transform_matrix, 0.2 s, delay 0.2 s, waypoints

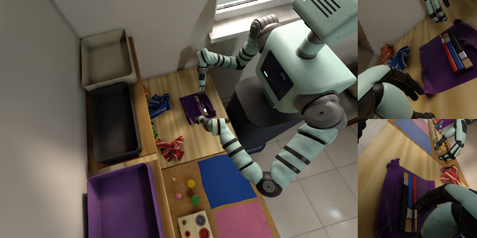R 328 -221 73, 0 0 -100, 43 90 0, 51, tips 12 7 105, 18 71 105, 3 71 106. L 409 31 97, 0 0 -100, -45 89 0, 31, tips 13 -18 105, 18 -61 106, 3 -61 105. Base. Camera 568 332 955, -4 -40 -92, -96 25 -7
right matrix: -0.903 0.430 -0.001 0.328 0.430 0.903 -0.001 -0.221 0.000 -0.001 -1.000 0.073; gripper: 0.051; thumb: 0.012 0.007 0.105; index: 0.018 0.071 0.105; middle: 0.003 0.071 0.106
left matrix: -0.891 -0.455 0.001 0.409 -0.455 0.891 0.001 0.031 -0.001 0.001 -1.000 0.097; gripper: 0.031; thumb: 0.013 -0.018 0.105; index: 0.018 -0.061 0.106; middle: 0.003 -0.061 0.105
base: 0.000 0.000 0.000

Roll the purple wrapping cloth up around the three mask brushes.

right matrix: -0.900 0.436 -0.004 0.329 0.436 0.900 -0.003 -0.221 0.002 -0.005 -1.000 0.072; gripper: 0.037; thumb: 0.013 0.015 0.105; index: 0.018 0.064 0.105; middle: 0.003 0.064 0.106
left matrix: -0.974 -0.226 0.001 0.370 -0.226 0.974 -0.004 0.000 0.000 -0.004 -1.000 0.087; gripper: 0.035; thumb: 0.013 -0.016 0.105; index: 0.018 -0.063 0.106; middle: 0.003 -0.063 0.105
